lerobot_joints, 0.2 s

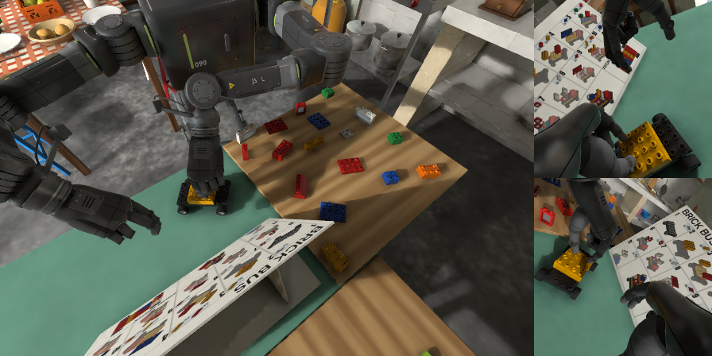R joints 90 68 -68 92 108 -74 -34, 511 -329 111, 0 0 -100, 54 84 0, 83, tips 15 -2 124, 24 96 126, 6 96 125, -10 40 66, -21 39 60. L joints 99 0 -87 95 57 -78 70, 463 -163 71, 1 -1 -100, -89 46 -2, 11, tips 15 -31 125, 14 -70 127, 6 -44 75, -10 -40 66, -21 -39 60. Torso joints 206. Base. Camera 814 -164 592, -49 23 -84, 43 90 -1
{"right_j1.pos": 89.9, "right_j2.pos": 67.8, "right_j3.pos": -67.8, "right_j4.pos": 91.7, "right_j5.pos": 108.0, "right_j6.pos": -74.1, "right_j7.pos": -34.4, "right_grip.pos": 87, "right_thumb_x.pos": 15.0, "right_thumb_y.pos": -2.1, "right_thumb_z.pos": 124.4, "right_index_x.pos": 23.5, "right_index_y.pos": 95.9, "right_index_z.pos": 125.6, "right_middle_x.pos": 6.0, "right_middle_y.pos": 96.1, "right_middle_z.pos": 125.3, "right_ring_x.pos": -9.8, "right_ring_y.pos": 39.9, "right_ring_z.pos": 65.9, "right_little_x.pos": -21.2, "right_little_y.pos": 38.8, "right_little_z.pos": 59.8, "left_j1.pos": 99.4, "left_j2.pos": 0.4, "left_j3.pos": -87.4, "left_j4.pos": 94.6, "left_j5.pos": 56.6, "left_j6.pos": -77.9, "left_j7.pos": 70.4, "left_grip.pos": 11, "left_thumb_x.pos": 15.1, "left_thumb_y.pos": -30.7, "left_thumb_z.pos": 124.8, "left_index_x.pos": 14.2, "left_index_y.pos": -69.6, "left_index_z.pos": 127.1, "left_middle_x.pos": 6.3, "left_middle_y.pos": -43.7, "left_middle_z.pos": 74.7, "left_ring_x.pos": -9.8, "left_ring_y.pos": -39.9, "left_ring_z.pos": 66.1, "left_little_x.pos": -21.5, "left_little_y.pos": -39.2, "left_little_z.pos": 59.6, "t1.pos": 205.6, "forward.pos": 0.0, "left.pos": 0.0, "turn_left.pos": 0.0}

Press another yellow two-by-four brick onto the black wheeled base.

{"right_j1.pos": 89.9, "right_j2.pos": 67.9, "right_j3.pos": -67.7, "right_j4.pos": 91.8, "right_j5.pos": 108.0, "right_j6.pos": -74.0, "right_j7.pos": -34.3, "right_grip.pos": 87, "right_thumb_x.pos": 14.9, "right_thumb_y.pos": -2.1, "right_thumb_z.pos": 124.3, "right_index_x.pos": 23.5, "right_index_y.pos": 96.1, "right_index_z.pos": 125.6, "right_middle_x.pos": 5.9, "right_middle_y.pos": 95.5, "right_middle_z.pos": 125.2, "right_ring_x.pos": -9.9, "right_ring_y.pos": 40.0, "right_ring_z.pos": 65.8, "right_little_x.pos": -20.9, "right_little_y.pos": 39.3, "right_little_z.pos": 59.4, "left_j1.pos": 99.3, "left_j2.pos": 0.4, "left_j3.pos": -87.4, "left_j4.pos": 94.4, "left_j5.pos": 57.0, "left_j6.pos": -77.9, "left_j7.pos": 70.2, "left_grip.pos": 11, "left_thumb_x.pos": 16.1, "left_thumb_y.pos": -29.6, "left_thumb_z.pos": 125.1, "left_index_x.pos": 14.7, "left_index_y.pos": -66.0, "left_index_z.pos": 126.1, "left_middle_x.pos": 6.3, "left_middle_y.pos": -43.6, "left_middle_z.pos": 74.7, "left_ring_x.pos": -9.8, "left_ring_y.pos": -39.9, "left_ring_z.pos": 66.4, "left_little_x.pos": -21.1, "left_little_y.pos": -39.3, "left_little_z.pos": 59.0, "t1.pos": 205.6, "forward.pos": -0.2, "left.pos": -0.1, "turn_left.pos": 0.0}
